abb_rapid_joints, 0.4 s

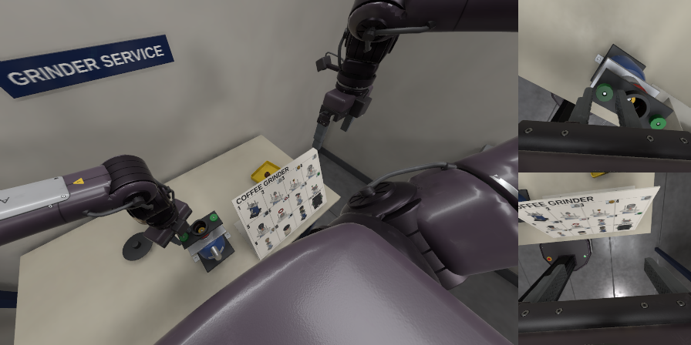R joints 28 140 -16 126 -77 46 112, 284 -427 464, 0 0 -100, 0 -100 0, 110. L joints 103 15 -111 106 -70 7 28, 405 19 226, 0 0 -100, 47 -89 0, 32. Torso joints 806. Base. Camera 115 -49 752, 50 -39 -77, -62 -79 0
T_ROB_R: MoveAbsJ [28.4,140.1,-15.8,126.2,-77.1,46.4,111.7], vmax, fine, tool0;
T_ROB_R: g_MoveTo 110.0;
T_ROB_L: MoveAbsJ [103.2,15.3,-111.3,106.2,-69.7,7.3,27.6], vmax, fine, tool0;
T_ROB_L: g_MoveTo 32.4;
Set_torso [805.8];
Set_base [0.0,0.0,0.0];

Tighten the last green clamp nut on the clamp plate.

T_ROB_R: MoveAbsJ [28.4,140.1,-15.8,126.2,-77.0,46.3,111.8], vmax, fine, tool0;
T_ROB_L: MoveAbsJ [102.0,15.4,-110.9,105.6,-70.0,6.6,82.4], vmax, fine, tool0;
Set_base [0.0,-0.1,0.0];
